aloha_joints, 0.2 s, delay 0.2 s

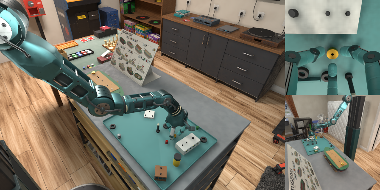R joints 21 26 57 -15 -45 -157, 546 -197 872, 0 0 -100, -80 60 0, 33, tips 0 -25 153, 22 13 152, -21 12 152. Torso joints 827. Base. Camera 42 -527 1586, 52 58 -63, 75 -67 0
[0.358, 0.456, 0.988, -0.260, -0.780, -2.740, 0.22, 0.000, -0.025, 0.153, 0.022, 0.013, 0.152, -0.021, 0.012, 0.152, 0.827, 0.000, 0.000, 0.000]

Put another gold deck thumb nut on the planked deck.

[0.358, 0.471, 0.913, -0.278, -0.720, -2.715, 0.23, 0.000, -0.025, 0.153, 0.022, 0.013, 0.152, -0.022, 0.012, 0.152, 0.828, 0.000, 0.000, 0.000]
